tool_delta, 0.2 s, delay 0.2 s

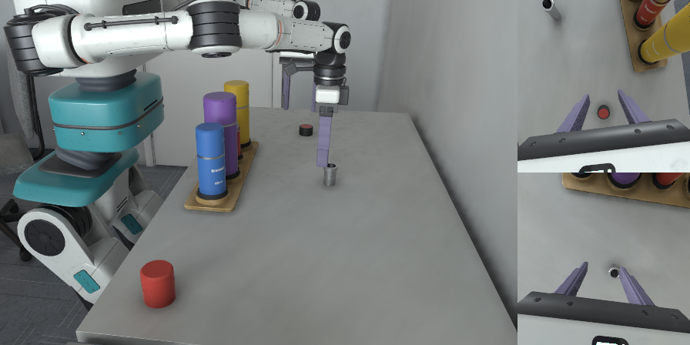R 147 407 960, -2 100 -1, 15 1 99, 76. L 120 390 1274, -4 99 -15, -97 -1 23, 68. Base. Camera 501, 0 43 90, 100 0 0

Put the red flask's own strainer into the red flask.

R481533509500499500500 L431486534503484465500 B500500500
